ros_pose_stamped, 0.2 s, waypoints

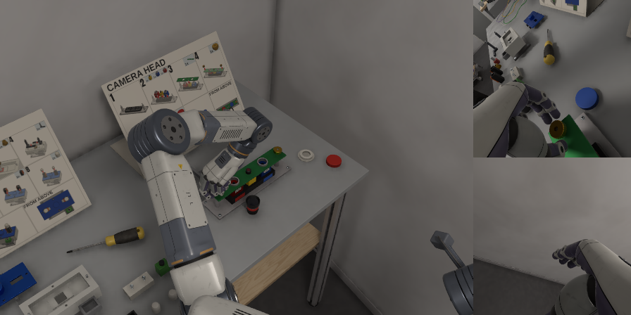R 519 42 274, 0 0 -100, 100 0 0, 96, tips 15 -12 123, 21 106 124, 4 106 125, -13 107 122, -28 104 102. L 195 638 81, 1 0 -100, 97 26 1, 30, tips 15 -24 124, 24 -69 125, 6 -69 125, -10 -41 66, -21 -39 59. Base. Camera -17 -206 1097, 21 67 -72, 95 -30 0
right_pose: {position: {x: 0.5192, y: 0.0421, z: 0.2742}, orientation: {x: -0.707, y: -0.707, z: 0.000, w: 0.000}}
right_gripper: {position: 0.0960}
right_thumb: {thumb_x: 0.0150, thumb_y: -0.0119, thumb_z: 0.1231}
right_index: {index_x: 0.0211, index_y: 0.1056, index_z: 0.1242}
right_middle: {middle_x: 0.0040, middle_y: 0.1062, middle_z: 0.1253}
right_ring: {ring_x: -0.0125, ring_y: 0.1067, ring_z: 0.1216}
right_little: {little_x: -0.0281, little_y: 0.1044, little_z: 0.1022}
left_pose: {position: {x: 0.1953, y: 0.6384, z: 0.0807}, orientation: {x: 0.609, y: 0.793, z: 0.001, w: 0.003}}
left_gripper: {position: 0.0300}
left_thumb: {thumb_x: 0.0153, thumb_y: -0.0242, thumb_z: 0.1245}
left_index: {index_x: 0.0235, index_y: -0.0692, index_z: 0.1254}
left_middle: {middle_x: 0.0064, middle_y: -0.0692, middle_z: 0.1254}
left_ring: {ring_x: -0.0096, ring_y: -0.0406, ring_z: 0.0658}
left_little: {little_x: -0.0213, little_y: -0.0392, little_z: 0.0594}
base: {forward: 0.0000, left: 0.0000, turn_left: 0.000}

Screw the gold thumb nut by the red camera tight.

right_pose: {position: {x: 0.5192, y: 0.0421, z: 0.2743}, orientation: {x: -0.707, y: -0.707, z: 0.000, w: 0.000}}
left_pose: {position: {x: 0.1952, y: 0.6384, z: 0.0807}, orientation: {x: 0.616, y: 0.788, z: -0.001, w: -0.001}}
left_gripper: {position: 0.0218}
left_thumb: {thumb_x: 0.0153, thumb_y: -0.0292, thumb_z: 0.1245}
left_index: {index_x: 0.0235, index_y: -0.0642, index_z: 0.1254}
left_middle: {middle_x: 0.0064, middle_y: -0.0642, middle_z: 0.1254}
left_ring: {ring_x: -0.0096, ring_y: -0.0406, ring_z: 0.0659}
left_little: {little_x: -0.0213, little_y: -0.0394, little_z: 0.0591}
base: {forward: -0.0001, left: -0.0001, turn_left: 0.000}
